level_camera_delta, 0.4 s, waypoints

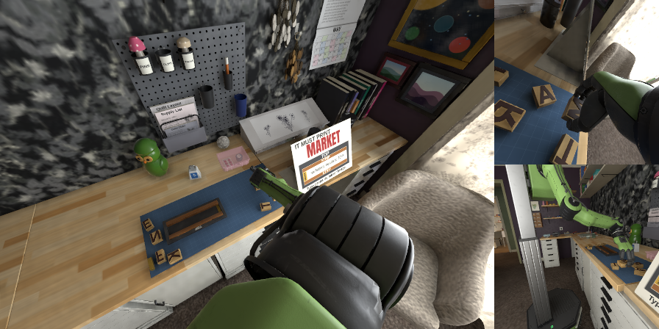R 144 782 472, 0 100 0, 94 0 34, 45, tips 14 17 124, 24 77 125, 7 77 125, -10 43 56. Base. Head -48 50. Camera 1596, 0 77 64, 100 0 0

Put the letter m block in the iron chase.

R499500500500500500486t501515497i499493499m500492498r500500500 B500500549
